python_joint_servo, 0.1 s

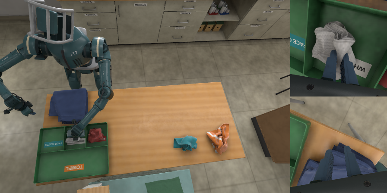R joints 73 55 -72 107 -98 96 -85, 445 -258 162, 0 0 -100, -71 -71 0, 22. L joints 80 12 -101 52 -73 59 41, 595 31 55, 5 -36 -93, -12 92 -36, 9. Torso joints 414. Base. Camera 775 460 1323, -38 7 -92, -1 100 8
right.servo_j([1.279, 0.962, -1.261, 1.864, -1.712, 1.684, -1.487])
right.gripper.move(0.022)
left.servo_j([1.397, 0.215, -1.756, 0.901, -1.280, 1.031, 0.713])
left.gripper.move(0.009)
torso.move(0.414)
base.move(0.000, 0.000, 0.000)

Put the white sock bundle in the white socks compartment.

left.servo_j([1.366, 0.255, -1.742, 0.912, -1.269, 1.005, 0.668])
left.gripper.move(0.006)
